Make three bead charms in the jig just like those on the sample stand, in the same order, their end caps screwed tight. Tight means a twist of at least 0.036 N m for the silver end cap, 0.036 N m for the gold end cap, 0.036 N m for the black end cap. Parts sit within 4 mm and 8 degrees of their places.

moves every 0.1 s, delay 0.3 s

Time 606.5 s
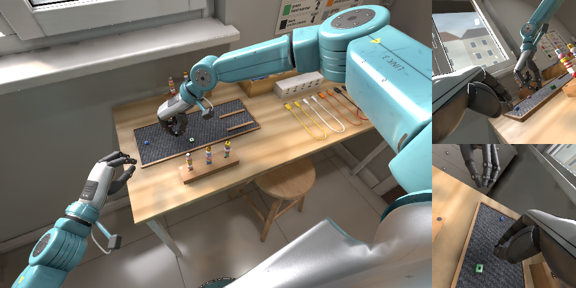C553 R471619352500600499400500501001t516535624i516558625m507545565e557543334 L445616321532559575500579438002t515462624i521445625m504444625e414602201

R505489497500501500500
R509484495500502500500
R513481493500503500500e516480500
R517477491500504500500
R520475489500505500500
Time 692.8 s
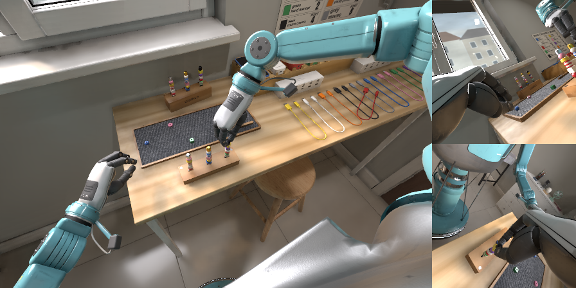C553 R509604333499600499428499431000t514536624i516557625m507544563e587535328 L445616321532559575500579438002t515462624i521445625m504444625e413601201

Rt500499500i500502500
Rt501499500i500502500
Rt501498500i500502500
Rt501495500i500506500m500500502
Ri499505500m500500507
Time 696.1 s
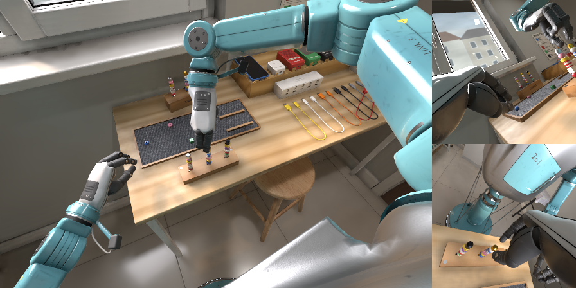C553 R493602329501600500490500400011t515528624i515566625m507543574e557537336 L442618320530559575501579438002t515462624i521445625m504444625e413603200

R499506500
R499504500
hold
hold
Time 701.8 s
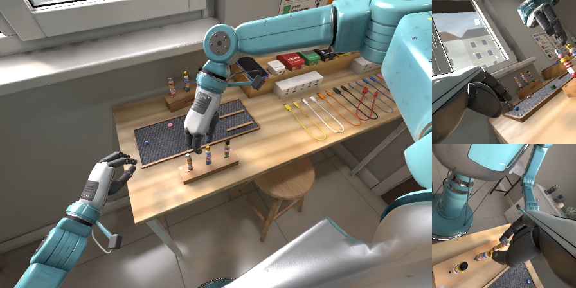C553 R490602327500600500448501415012t515528624i515566626m506543574e566535335 L442618321530559575501579438002t515462624i521445625m504444625e413603200

R488500494500484500500
R489501495500485500500
R492502496500487500500
R495503497500490500500e485499499
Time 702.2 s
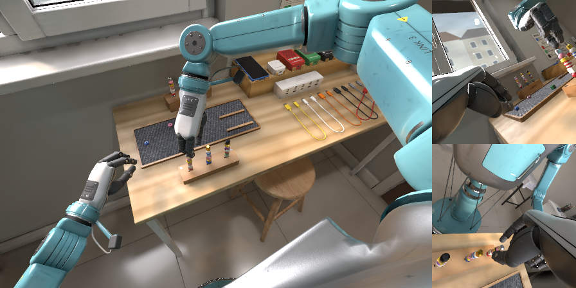C553 R485602324500600500470500404012t515528624i515566626m506543574e555536336 L442618320530559575501579438002t515462624i521445625m504444625e412603200

R497503498500494500500
R498505499500497500500
R500509500
R501509500
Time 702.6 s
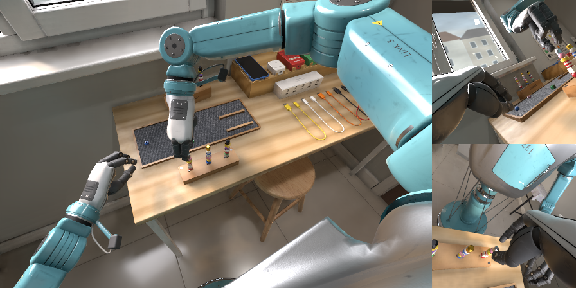C553 R481602322500600500489500401012t515528624i515566626m506543574e547537336 L442618320530559575501579438002t515462624i521445625m504444625e413603200

R501508500
R500506500
R499504500
R499502500
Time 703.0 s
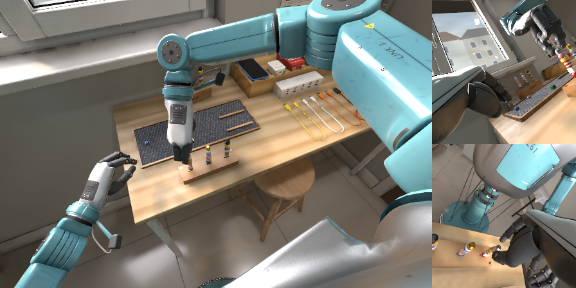C553 R481605322500600500492500400012t515528624i515566626m506543574e546539336 L442618321530559575501579438002t515462624i521445625m504444625e413603200

hold
hold
hold
R500498500
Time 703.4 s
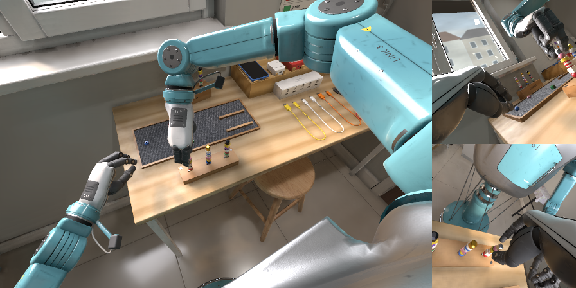C553 R481607322500600500492500400012t515528624i515566626m506543574e545540336 L442618321530559575501579438002t515462624i521445625m504444625e413603200

R499497500t500503500i500496500
Rt500505500i500494500
Ri500494500
Rt500504500i501493500
Rt500504500
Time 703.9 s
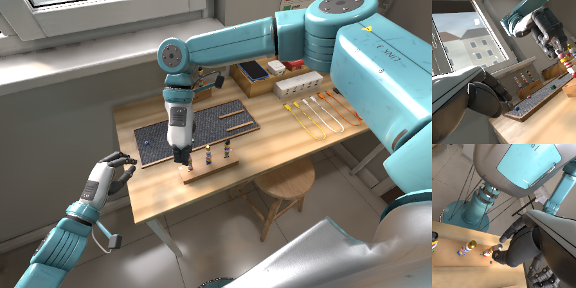C553 R481607322500600500492500400010t515529624i515564626m506543574e545539336 L442618321530559575501579438002t515462624i521445625m504444625e413603200

Rt500504500
Rt500503499i500494498
Rt501510496i502487495m500500498
R501500500500502500500t501516494i503481492m500500497
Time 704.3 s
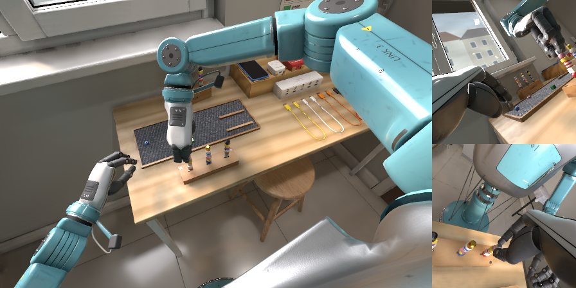C553 R480607322500600500491500400002t515533625i516558626m506544574e545539336 L442618321530559575501579438002t515462624i521445625m504444625e413603200

R501500501500512500500t502518494m500500497
R501499501500525500500t502518493i503482492m500500497e523496501
R500500501500537500500m500500497
R500500500500544501500t503518493m500500497e538491499
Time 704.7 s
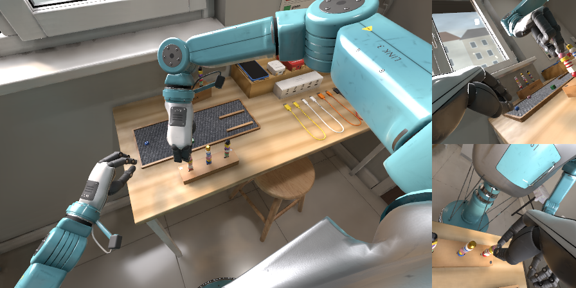C553 R481607322500600500489500401000t515534624i516555625m506544572e545539336 L442618321530559575501579438002t515462624i521445625m504444625e413603200

R501500500500539501500m500500497
R500499500500528501500
R500499500500515500500m500500497
Rt504512497i502488496m500500497
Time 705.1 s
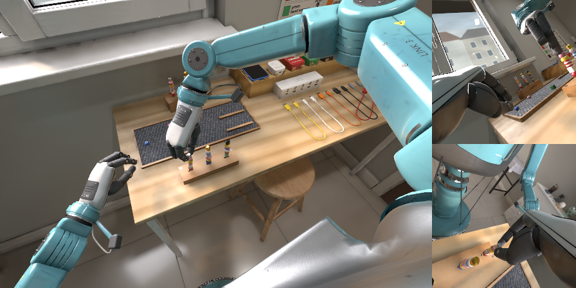C553 R481607323500600500446500416000t514535624i516555625m506544569e557537336 L442618321530559575501579438002t515462624i521445625m504444625e413603200

Rm500500497
Rt505513496m500501497
Rt505514495i502488495
R500501500
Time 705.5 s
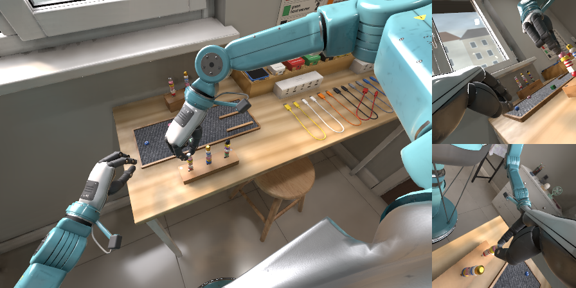C553 R481606323500600500426500433000t513534624i516555625m506544565e563535336 L442618320530559575501579438002t515462624i521445625m504444625e412603200

R500502500
Rt502507498i501494498
Rt500500501i500500501
Rt500499500i500501500
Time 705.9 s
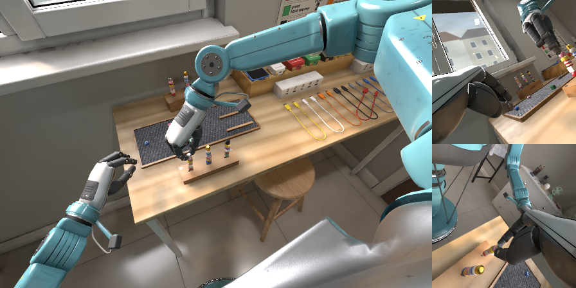C553 R481606323500600500426500433001t514535624i516555625m506545563e563535336 L442618320530559575501579438002t515462624i521445625m504444625e413603200

Rt500498500i500501500
Ri500502499
Rt501497500i500503500
Rt501494500i499508500m500499504
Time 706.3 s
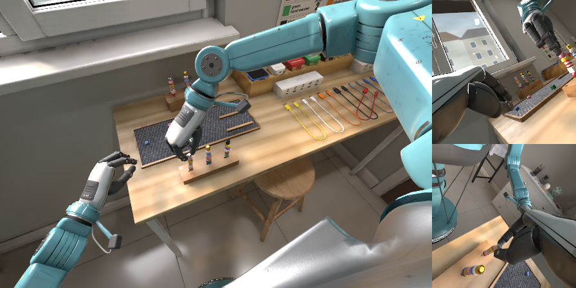C553 R481607323500600500426500433003t513533624i516557626m506545563e563535336 L442618320530559575501579438002t515462624i521445625m504444625e413603200

Rt501495500
Rt501498500m500499508
Rm500500505
Ri500501500m500501504
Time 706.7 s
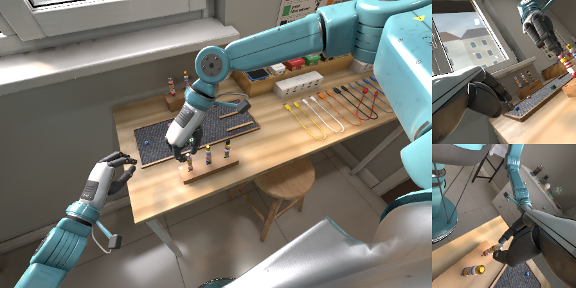C553 R481607323500600500426500433008t514530624i516560626m506545564e563535336 L442618320530559575501579438002t515462624i521445625m504444625e413603200

Rm500500502
Rm500500502
Rm500500502
Rm500500502
hold
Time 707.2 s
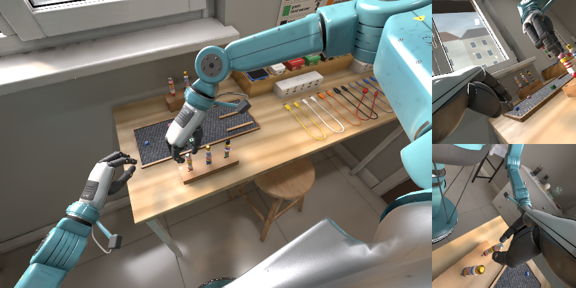C553 R481607323500600500426500433012t515527624i515566626m506544572e563535336 L442618320530559575501579438002t515462624i521445625m504444625e413603200

R501496499 L500496500
R501491499 L499492499
R500488499 L499487498
R499486499t501498500i500503500 L498485497
R501479500500501500500e504488499 L498482495
R503472502500503500500t500497500 L497480493t500503500i500497500m500497500
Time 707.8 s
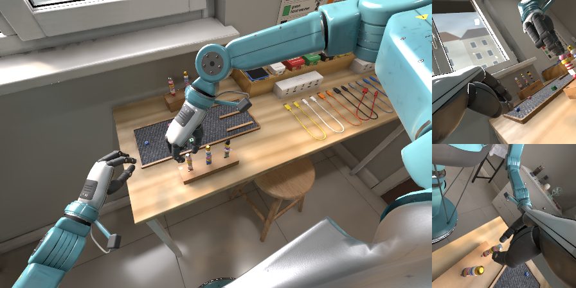C553 R481605322500600500426500433012t515527624i515566626m507544574e564534336 L442616320530559575501579438002t515462624i521445625m504444625e412603200

R508468505500507500500t500493500i500507500 L496479491t500507500i500493500m500493500
R513467507499511500500t500497500i500502500 L496477489t500503500i500497500m500498500
R516468509499513500500t500493500i499506500e525483490 L496477486t500506500i500494500m500494500
R517470510500513500500t500498500i500502500 L494477484t500502500i500498500m500498500e485485487
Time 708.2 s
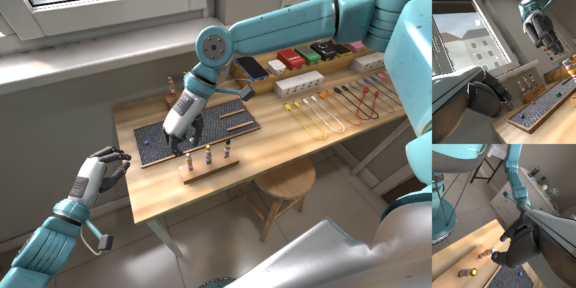C553 R484596322500600501424500435015t515526624i516568626m507544574e569528333 L445608319531559575500578438003t515462624i521445625m504444625e408598199

R520472510500512500500t500493500i500507500e526487488 L492478481t500508500i500492500m500492500
R523476512500511499500t500499501i500502500 L491481479t501502500i500498500m500498500e483487482
R526474513500510500500t500494500i500506499e528492486 L492477477t501507500i500494500m500494500
R528479512499510500500t500498500i500501500 L493481476t500502500i500498500m500498500e484487479
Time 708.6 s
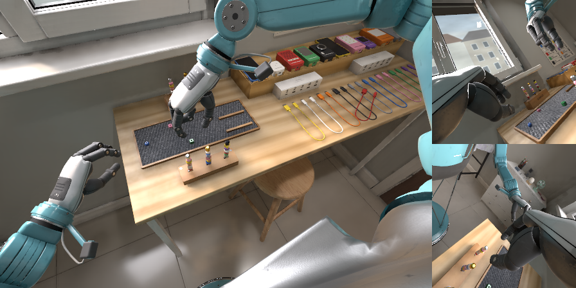C553 R486586326500600500416500446024t515520624i515574626m507544574e576525332 L440602314530559575501578438015t515468624i521438625m504438625e401595194

R527478513500510500500t500493500i500507500e527497484 L492478477t500507500i500493500m500493500
R528485513500510499500t500498500i500502500 L492484476t500502500i500498500m500498500
R529485516500509500500t500493500i500506500 L492483478t500507500i500493500m500493500
R531489516500509500500t500498500i500502500 L495487478t500511500i500490500m500490500
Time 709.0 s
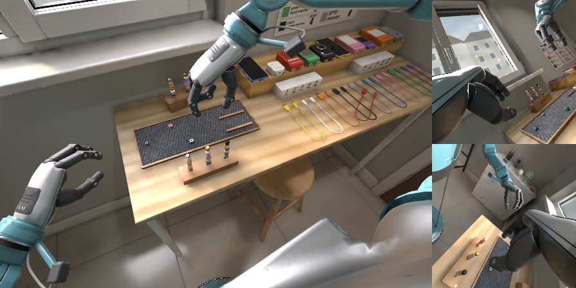C553 R498574332499600500408499462032t515514624i515579625m507544574e588523326 L436592304530559575501579438027t515474624i521432625m504432625e395588186

R529491515500508499500t501493500i500507500 L496488482t500515500i500485500m500485500
R525493513500506499500t501489500i500511500 L496490485t500517500i500483500m500483500
R518496509500504500500t500484500i500512501 L496493490t500518500i500483500m500483500
R513498505500503500500t500483498i500515498 L498496494t500517500i500484500m500483500
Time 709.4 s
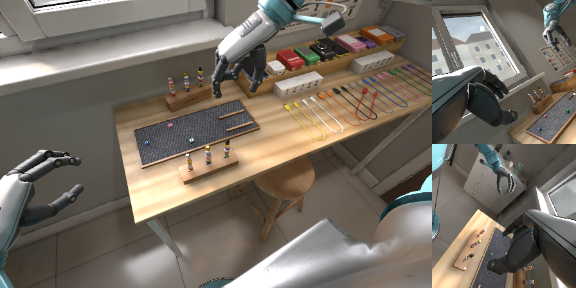C553 R510567338499600500403499475040t515509625i515585625m507544574e598524320 L433584294530559575501578438042t515482624i521424625m504424625e392581176

Lt500515498i500489499m500486499
Li500493498
R500500500 L499500500i500497499m500496500
hold
